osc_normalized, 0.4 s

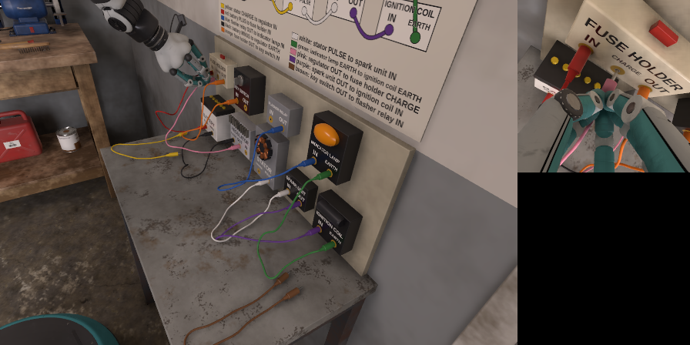R 743 13 223, 69 -19 -70, -46 -86 -22, 5, tips 0 -9 148, 7 -1 148, 5 10 148, -6 10 146, -11 -5 146. Base. Camera 216 -711 553, 59 55 -59, 71 -70 5

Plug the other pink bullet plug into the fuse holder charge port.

[0.003, 0.002, 0.000, 0.000, 0.000, 0.000, 1.00, 0.000, 0.000, 0.000, 0.000, 0.000, 0.000, 0.000, 0.000, 0.000, 0.000, 0.000, 0.000, 0.000, 0.000, 0.000, 0.000, 0.000, 0.000]
